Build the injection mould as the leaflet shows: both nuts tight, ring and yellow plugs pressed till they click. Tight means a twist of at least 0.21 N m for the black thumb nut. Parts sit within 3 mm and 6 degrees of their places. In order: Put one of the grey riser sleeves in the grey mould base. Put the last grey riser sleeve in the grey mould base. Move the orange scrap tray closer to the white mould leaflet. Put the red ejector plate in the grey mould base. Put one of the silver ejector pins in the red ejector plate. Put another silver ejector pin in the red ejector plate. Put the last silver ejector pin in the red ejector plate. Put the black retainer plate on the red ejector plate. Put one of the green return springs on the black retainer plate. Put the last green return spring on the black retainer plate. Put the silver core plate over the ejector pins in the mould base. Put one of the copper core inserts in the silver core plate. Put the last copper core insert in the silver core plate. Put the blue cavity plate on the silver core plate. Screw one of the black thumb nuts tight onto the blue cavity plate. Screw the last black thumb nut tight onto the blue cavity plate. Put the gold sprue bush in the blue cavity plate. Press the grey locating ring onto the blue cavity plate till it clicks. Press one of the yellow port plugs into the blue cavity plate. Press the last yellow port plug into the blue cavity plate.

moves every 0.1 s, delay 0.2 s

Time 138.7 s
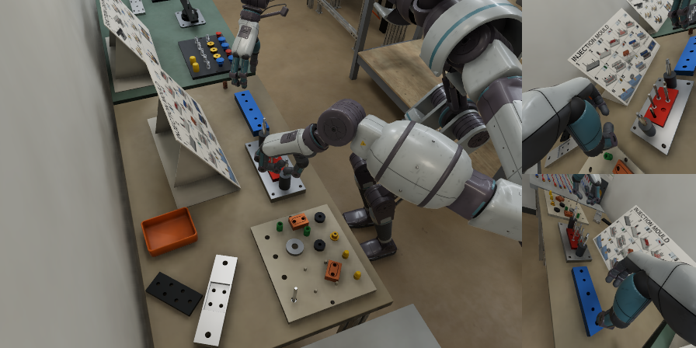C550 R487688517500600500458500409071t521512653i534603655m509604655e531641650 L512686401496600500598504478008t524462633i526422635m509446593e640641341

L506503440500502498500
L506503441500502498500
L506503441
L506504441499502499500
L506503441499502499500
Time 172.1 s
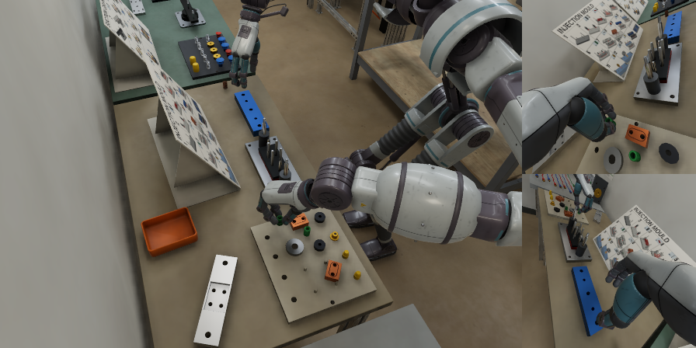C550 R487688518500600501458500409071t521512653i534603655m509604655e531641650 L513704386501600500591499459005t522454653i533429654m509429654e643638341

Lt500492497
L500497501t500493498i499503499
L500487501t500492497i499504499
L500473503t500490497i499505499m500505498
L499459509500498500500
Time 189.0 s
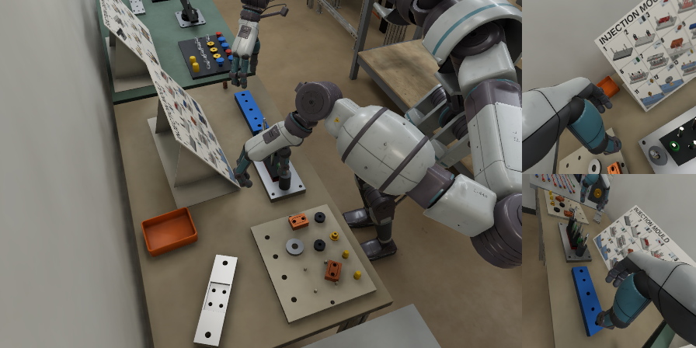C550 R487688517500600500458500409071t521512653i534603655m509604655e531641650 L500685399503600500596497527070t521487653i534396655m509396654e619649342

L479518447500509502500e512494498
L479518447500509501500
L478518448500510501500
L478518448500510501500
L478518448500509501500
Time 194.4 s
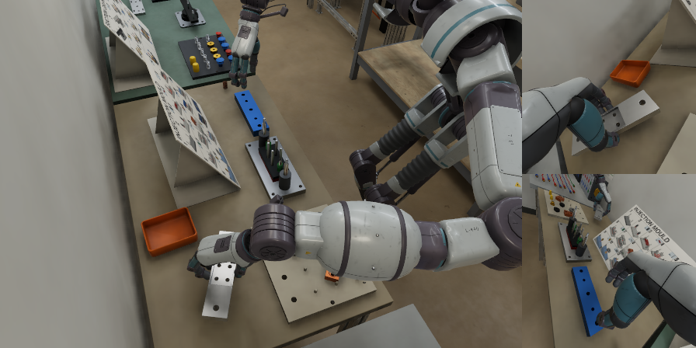C550 R486688517500600501458501409071t521512653i534603655m509604655e531641650 L480704355501600500600499494050t522476653i534407655m509406654e619652343

L518480552501493500500
L518479553501493500500
L518479553500493500500
L518480553500493499500e492499501
L518481553501493499500e487501502
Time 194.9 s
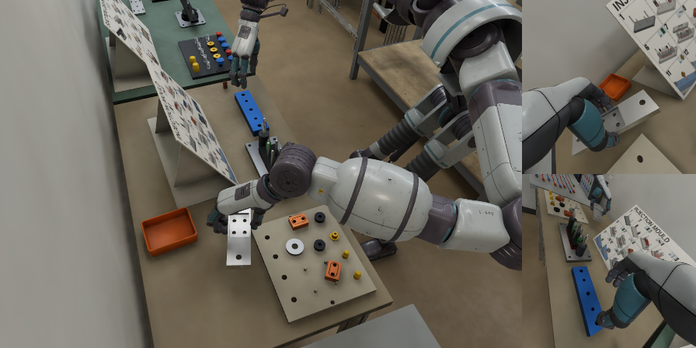C550 R486688517500600501458501409071t521512653i534603655m509604655e531641650 L489695381500600500600500507050t522476653i534407655m509406654e622650342

L518480553501493499500e483504503
L518481553500493499500e476508505
L517479552500493499500e472509506
L518481553500493499500e465510509
L518480553500493499500
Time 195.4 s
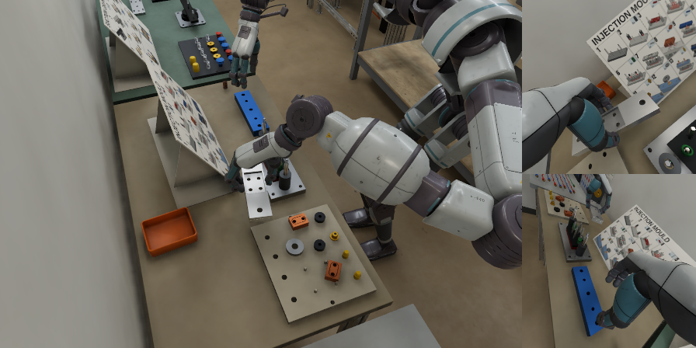C550 R486688517500600501458501409071t521512653i534603655m509604655e531641650 L497686407500600500598500520050t522476653i534407655m509406654e613652344

L517481553500493499500
L516483551500494499500
L515487546500494499500
L513496538500495499500
L510505529500497499500
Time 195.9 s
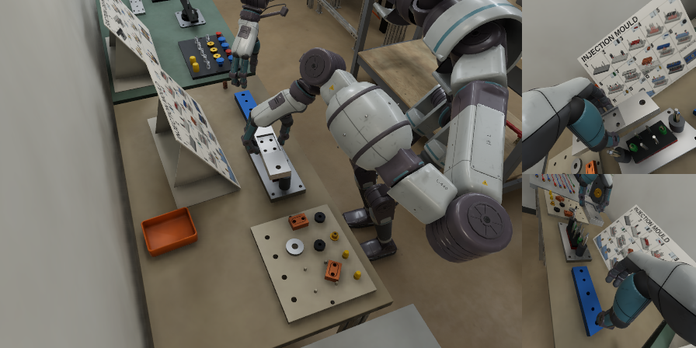C550 R486688517500600501458501409071t521512653i534603655m509604655e531641650 L506677432500600501595500531050t522476653i534407655m509406654e592658351

L505511517e485507509
L502511507500499499500e495504504
Le499501501
L500501500
hold
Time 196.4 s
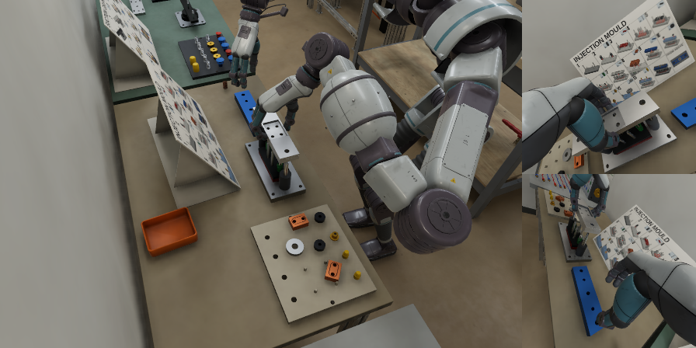C550 R486688517500600501458501409071t521512653i534603655m509604655e531641650 L509681443501600500593499536050t522476653i534407655m509406654e585662355

hold
hold
hold
L501502501
L502506501499501499500
L502509501
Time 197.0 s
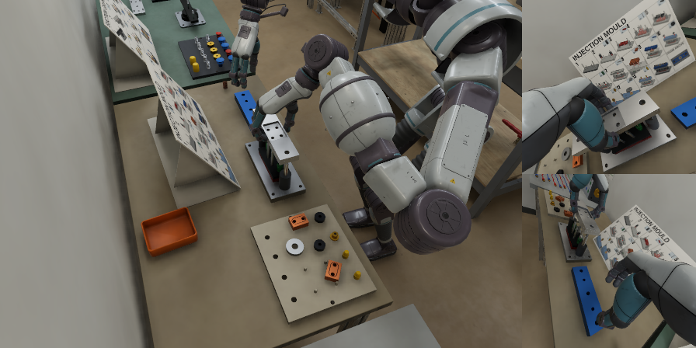C550 R486688517500600501458501409071t521512653i534603655m509604655e531641650 L509682443501600501593499536050t522476653i534407655m509406654e585662355

L501510501
L500515500
L500521500
L500525500
L500524500
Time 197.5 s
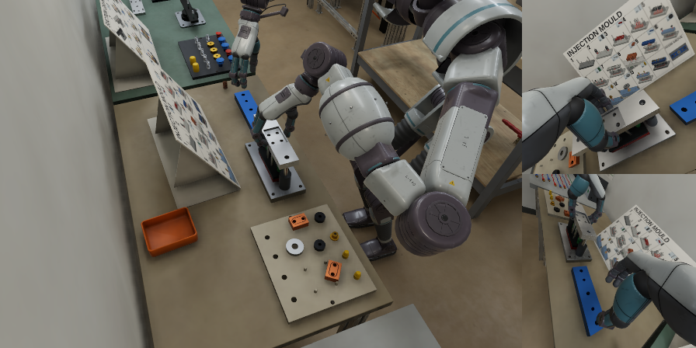C550 R486688517500600501458501409071t521512653i534603655m509604655e531641650 L509689443502600500594498535050t522476653i534407655m509406654e587666355

L501518500
L501511500e506502498
L500504501500500501500e502499499
hold
hold
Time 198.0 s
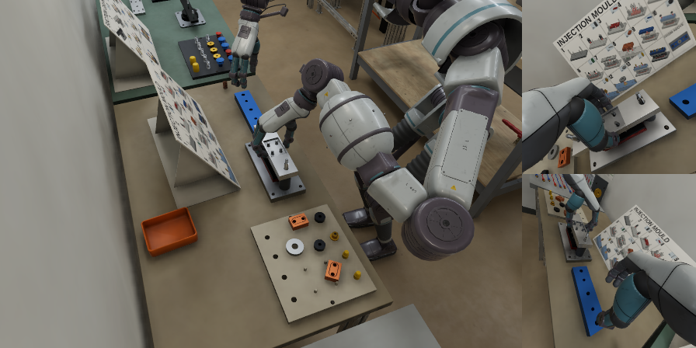C550 R486688517500600501458501409071t521512653i534603655m509604655e531641650 L509698443501600500594499535050t522476653i534407655m509406654e590669355

hold
L501500500t501473494i499514497m500514496
L501501500t500491499i500505499m500505499
Lt500501500i500499500m500499500
hold
Li500499500m500499500
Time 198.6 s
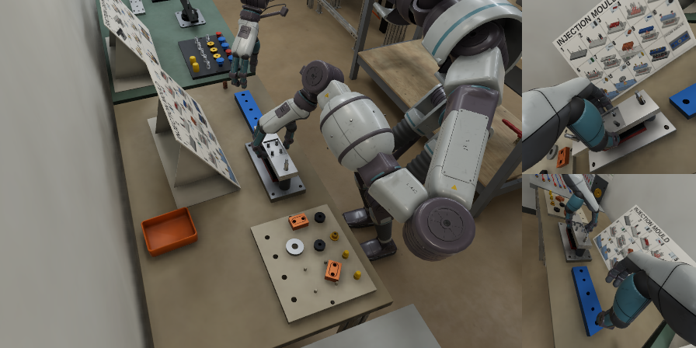C550 R486688517500600501458501409071t521512653i534603655m509604655e531641650 L510698443501600500594499535052t522478653i534406655m509406654e590669355

Lt500500499
Lt500502500i500497500m500498500
Lt500508500i500494500m500493500
Lt500509500i499492500m500490500
L500498500t499499500i499502500m500502500
L500487499t500490500i499506500
L501476495t500497500i500501500m500501500
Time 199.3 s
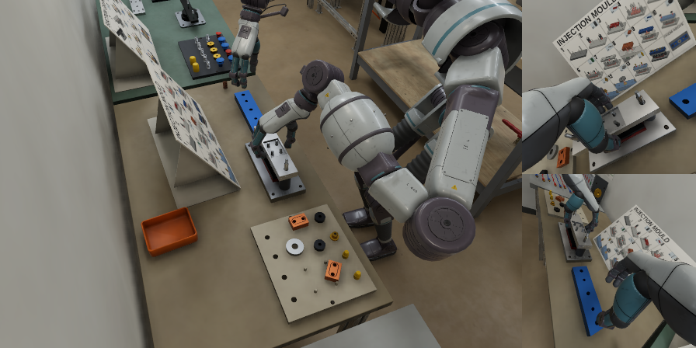C550 R487688517500600501458501409071t521512653i534603655m509604655e531641650 L510698443501600500594499535068t522486653i534398655m509397655e590669355

L507477477t500497500i500501500m500500499
L513487458i501502500m500502500e546474476
L517496445t500490499i500507499m500507499e566467470
L517500443t499500500i500501500m500501500e569462474
L517502443t500501500i500500501m500501500
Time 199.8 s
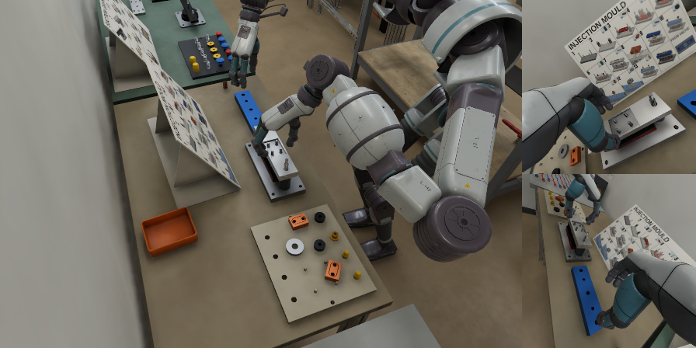C550 R486688518500600500458500409071t521512653i534603655m509604655e531641650 L513690432501600499594499535056t521479653i534404655m509402654e605659347

L516502444i500498501
L516502445
L516503446
L515508450500499501500i500500499
L513514457
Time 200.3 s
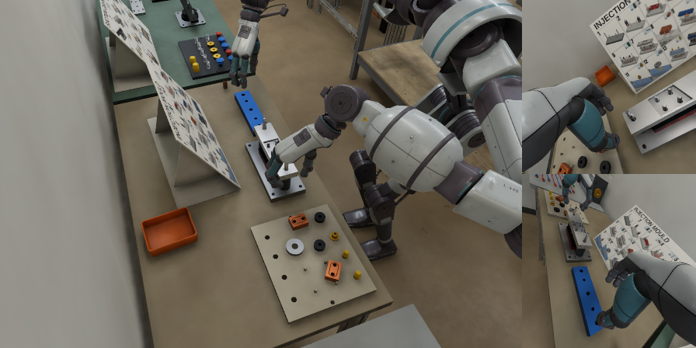C550 R486688518500600500458500409071t521512653i534603655m509604655e531641650 L521691404501600500594499535054t521479653i534405655m509405654e638638340

L509521472
L504525485500500500500
L501522495
L500516499
L500508500
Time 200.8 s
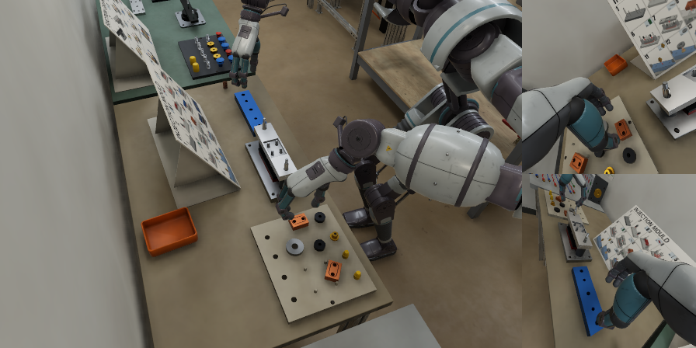C550 R487688518500600500458500409071t521512653i534603655m509604655e531641650 L526700389501600500593499536054t521479653i534405654m509405654e650629341

L500503500
hold
hold
hold
L497513505
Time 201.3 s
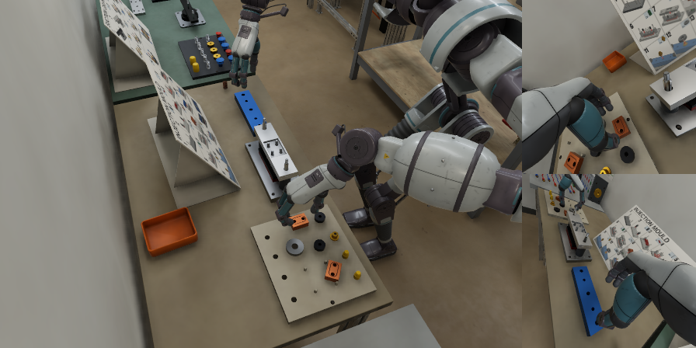C550 R487688517500600501458501409071t521512653i534603655m509604655e531641650 L526703389501600500593499536054t521479653i534405654m509405654e650629341

L495525509t500499500i500501500m500501500
L496529508t500495500i500505500m500505500
L497521503500499501500i500508500
L500511500i500504500m500505500
L501504500t500501500i500504500m500505500
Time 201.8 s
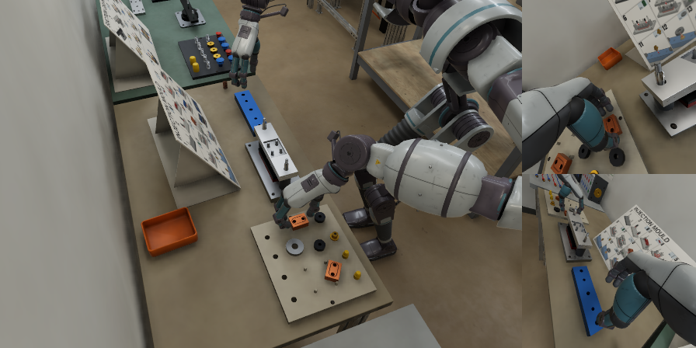C550 R486688517500600501458501409071t521512653i534603655m509604655e531641650 L525712391501600500593499536047t521476653i534409654m509408654e646635341

Lt500501500i500499500m500499500
Lt501487498i499506499m500505498
Lt502473494i499512497m499511496
Lt503464490i498518496m499516495
Lm499516495
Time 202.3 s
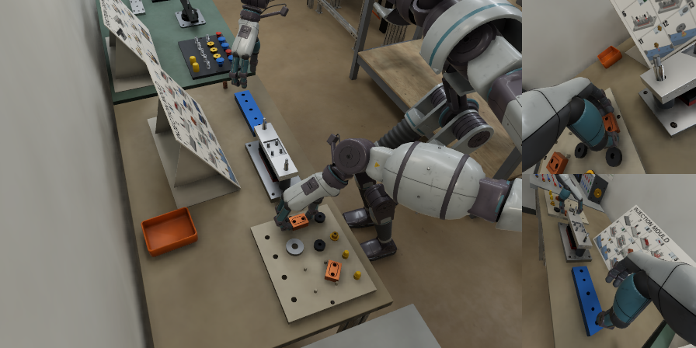C550 R486688517500600501458501409071t521512653i534603655m509604655e531641650 L525714391500600500593500537041t522473653i533411654m509411654e646635341

Lt503466490i498518496m500517495
Lt503467490m500516495
L500496500t503470491i499516496m500515495
L500489500t502473493i499514497m499513496
L500482500t502475494i499513497m499512497
L500480500t502478495i499512498m499511497
L500483501t501480495i499511498m499510497
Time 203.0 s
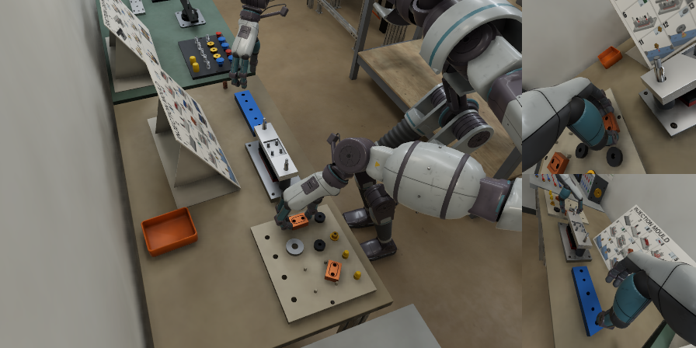C550 R486688517500600501458501409071t521512653i534603655m509604655e531641650 L525711391500600500593500537040t521472653i534412654m509412654e646634341

L500491501t501481496i499510498m499509497
Lt501483496i499509498m500508497
hold
Lm500508498
L500497500t502481496i499510498m499509498
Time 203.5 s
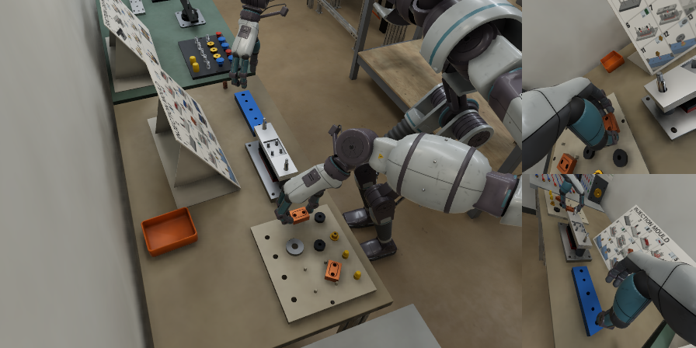C550 R486688517500600501458501409071t521512653i534603655m509604655e531641650 L525706391500600500593500537041t521473653i534412655m509412654e647633341

L500487500t502479495i499511497m499510497
L500473501
L500458503i499511498
L499450506
L496450515t502478495
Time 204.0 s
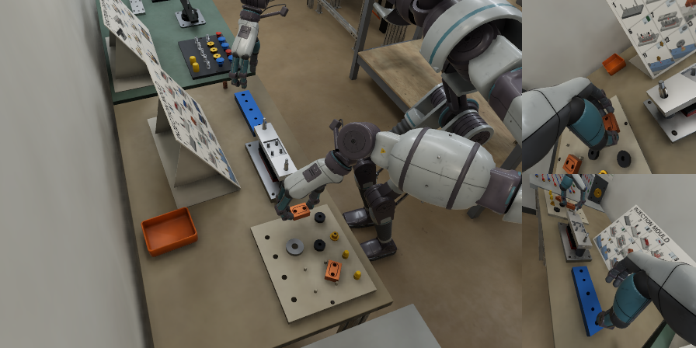C550 R486688517500600501458501409071t521512653i534603655m509604655e531641650 L525697392500600500593500537040t521473653i534412654m509412654e648631341

L492458526
L488474540500501500500t502479495e455529499
L485487549e441536502
L484495554t502480496m500509497e432539506
L484497556i499510498
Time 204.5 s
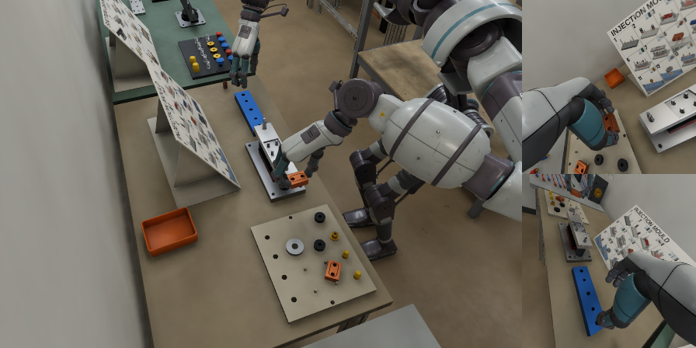C550 R487688517500600501458501409071t521512653i534603655m509604655e531640650 L520679406499600500593501536040t521473653i534412655m509412654e633640340

L484496556499501500500t502481496
L484496554
L487502549
L489510541e451521521
L493518526
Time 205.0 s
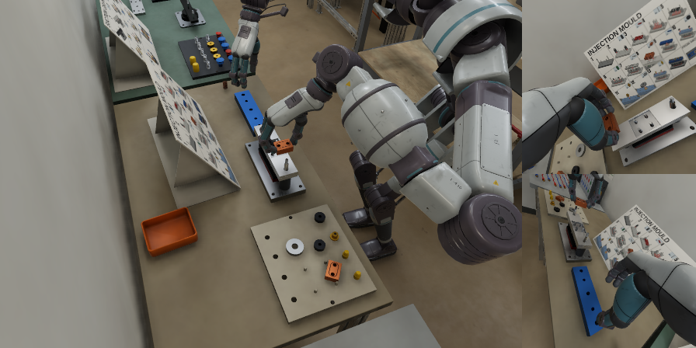C550 R486688517500600501458501409071t521512653i534603655m509604655e531641650 L512679432499600499594501535041t522473653i534412655m509412654e597658349

L497523513500501500500
L500521504
L500515501
L500507500
hold
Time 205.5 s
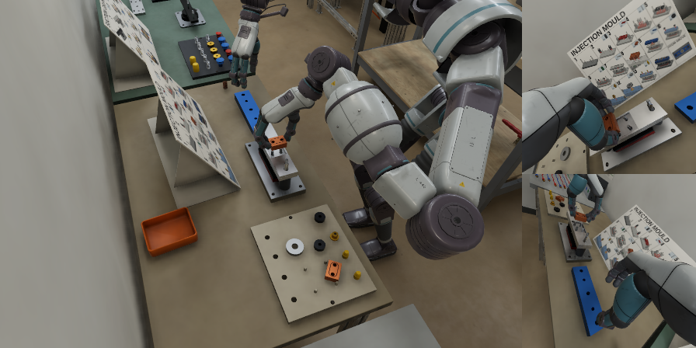C550 R487688517500600501458501409071t521512653i534603655m509604655e531641650 L511688439499600499594501535041t522473653i534412655m509412654e591664353

hold
hold
hold
L500503500499499500500
L500506500498498500500
L500509500
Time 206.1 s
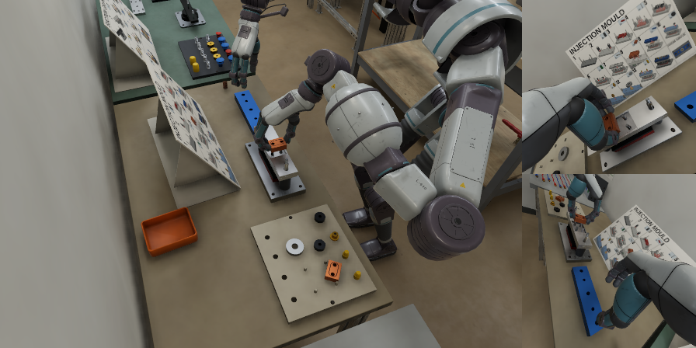C550 R487688517500600501458501409071t521512653i534603655m509604655e531641650 L511689440499600499594501535041t522473653i534412655m509412654e592664353

L500508500
L500509500
L500508500
hold
hold
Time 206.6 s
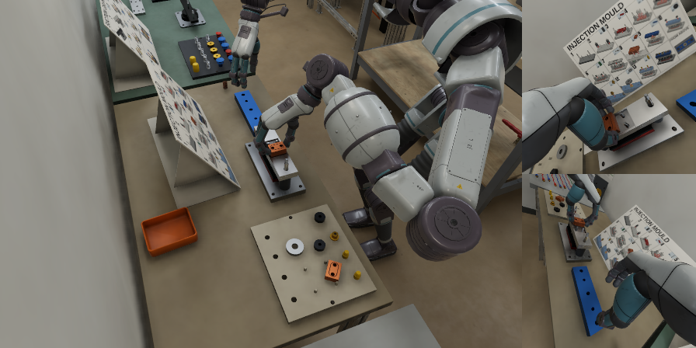C550 R486688517500600501458501409071t521512653i534603655m509604655e531641650 L510694439499600497593502536041t522473653i534412655m509412654e592667353

hold
L500501500t501486497i499507498m499506498
Lt500495499i500502499m500502499
L500501500t500501500i500499500m500499500
hold
Lt500501500i500499500m500499500
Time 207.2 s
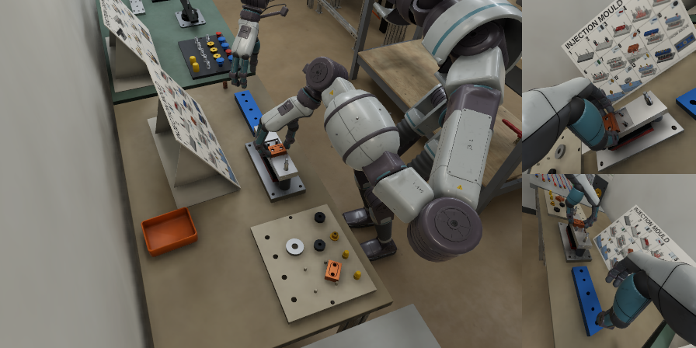C550 R486688517500600501458501409071t521512653i534603655m509604655e531641650 L510695439499600497593502536043t521474653i534411654m509411654e592667353

Li500499500m500499500
Lt500503500i500497500m500497500
Lt500506500i500493500m500494500
Lt500506500m500494500
L500495500t500503500
L500486500
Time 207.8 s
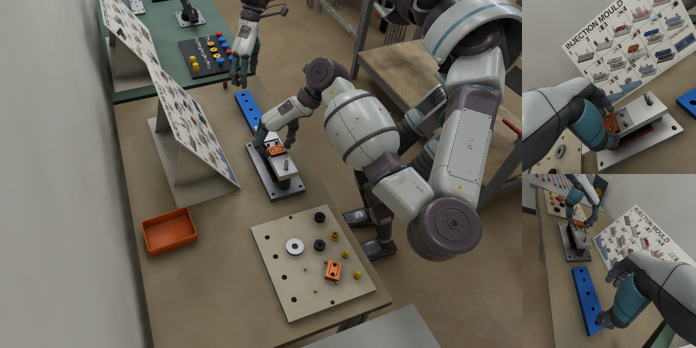C550 R486688517500600501458501409071t521512653i534603655m509604655e531641650 L510694440499600497593502536053t521479653i534406655m509406654e592667353

L500483500e494491499
L501490500
L501497500
hold
hold
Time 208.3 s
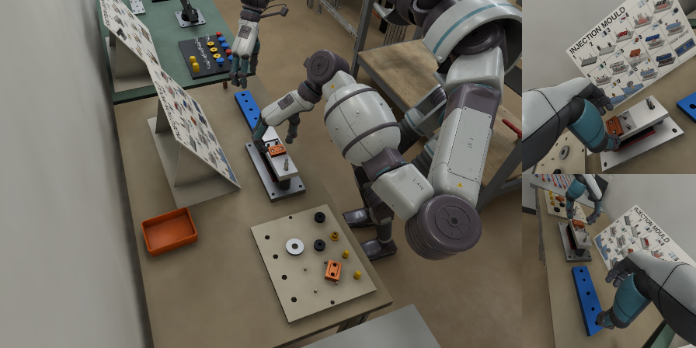C550 R486688518500600501458501409071t521512653i534603655m509604655e531641650 L511689440499600497593502536057t521481653i534403655m509403654e591665353

hold
Lt500503501i498495501m499505498
Lt500513502i495484502m498525485
Lt500525501i493479501m498535466
Lt501524499i493475498m500535449
Lt500521497i492482497m501518456
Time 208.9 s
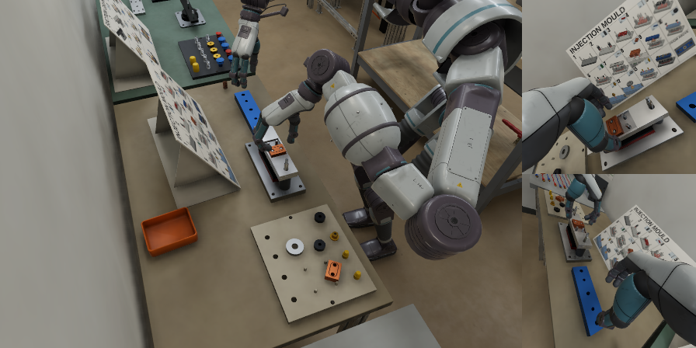C550 R486688517500600501458501409071t521512653i534603655m509604655e531641650 L511689440499600497593502536065t521493655i530389657m507427639e591665353

Lm501507473
hold
Lm500500496
hold
L501500497t500493502i500502501m500500499
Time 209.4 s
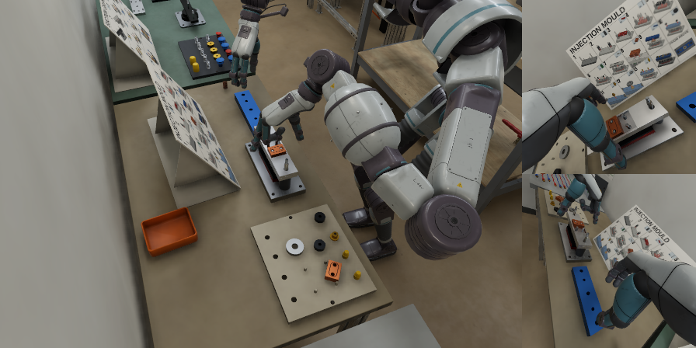C550 R486688517500600501458501409071t521512653i534603655m509604655e531641650 L511689440499600497593502536085t521514652i522372653m508446593e591665353

L505502487500496500500t500490501i499505501
L510504474500492500500t500487501i499509501
L516506460501488500500t500488500i500510500
L520506450501486500500t500489500i500510500e551478480
L523507446501484500500t500489500i500510500e556473480
L522507446500484500500t500489500i500510500e554470483
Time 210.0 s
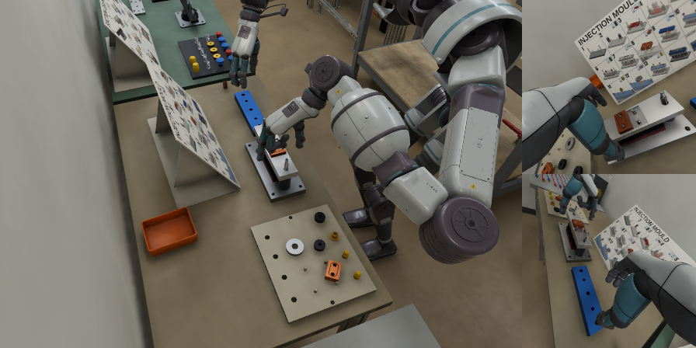C550 R486688518500600500458500409071t521512653i534603655m509604655e531641650 L515691428499600498588501547064t522499653i521383654m508446593e605660347

L522508447500484500500t500489500i500511500
L521508447500484500500t500490500i500511500
L522507447501484500500t500501500i500502500
L522508447501484500500t500491500i501510500m500500498
L522507447500484500500t500501500i500502500m501500500
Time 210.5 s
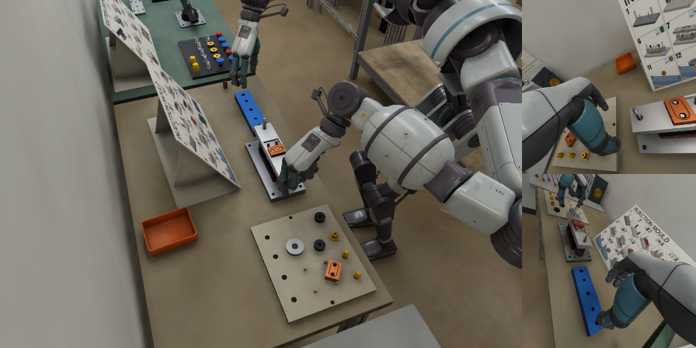C550 R486688518500600500458500409071t521512653i534603655m509604655e531641650 L527695402500600499572501569040t522483653i521399655m508446593e632644341

L522507447500484500500t500497500i500504500
L522507447500484500500t500493499i500508499m501500500
L521507448500485500500t501481497i502520497m500500496
L520507451500486499500t500499500i500501500m499500500
L518507456500487499500t500506501i499492501
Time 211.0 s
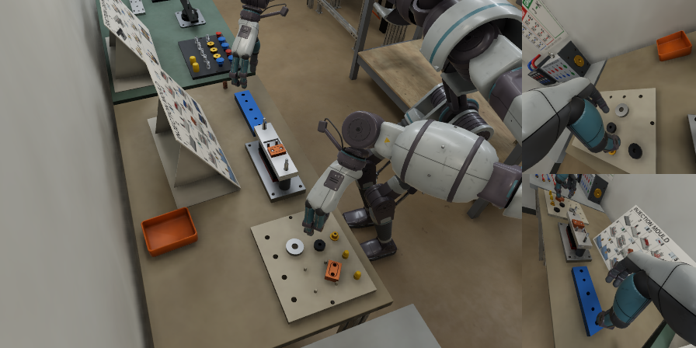C550 R486688517500600500458500409071t521512653i534603655m509604655e531641650 L538699375500600500550500587031t522478653i522408654m509446592e652626342

L515506463500489500500e518486504
L512506471500491500500e513491503
L508506480500494500500
L506507488499496499500
L502503495499498500500
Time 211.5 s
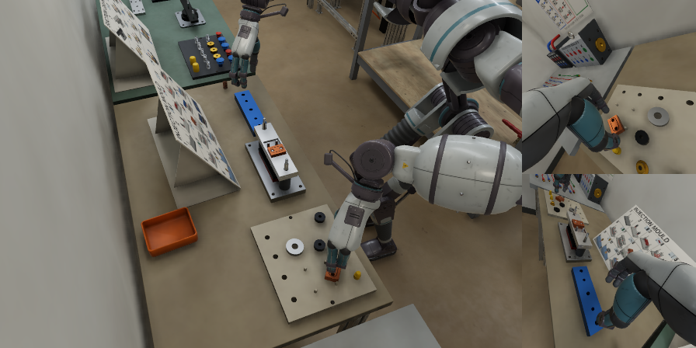C550 R486688517500600500458500409071t521512653i534603655m509604655e531641650 L546702356500600501532499595035t522480654i521404655m508446592e660618344

L500501499
hold
hold
hold
L494513502
L490525503t500496500i500502500
